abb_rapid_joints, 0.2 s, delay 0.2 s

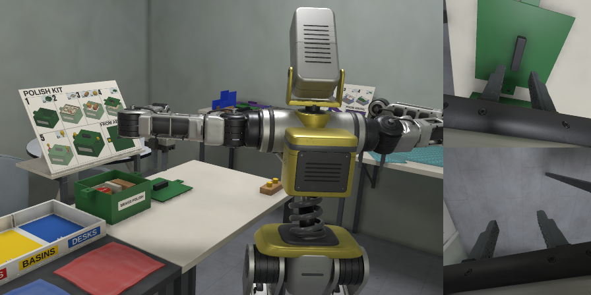R joints 123 84 -113 141 -80 93 -98, 271 -287 163, 0 0 -100, 42 91 0, 60. L joints 89 85 -92 99 -91 87 -22, 378 468 100, -1 0 -100, -59 -81 0, 37. Torso joints 426. Base. Camera -1132 303 610, 96 -4 -27, -3 -100 4
T_ROB_R: MoveAbsJ [122.7,84.0,-112.9,140.8,-80.4,93.4,-98.4], vmax, fine, tool0;
T_ROB_R: g_MoveTo 59.6;
T_ROB_L: MoveAbsJ [88.6,85.0,-92.4,98.9,-90.8,86.6,-22.0], vmax, fine, tool0;
T_ROB_L: g_MoveTo 36.8;
Set_torso [426.4];
Set_base [0.0,0.0,0.0];

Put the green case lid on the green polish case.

T_ROB_L: MoveAbsJ [85.2,83.8,-94.0,98.1,-92.0,81.4,-21.4], vmax, fine, tool0;
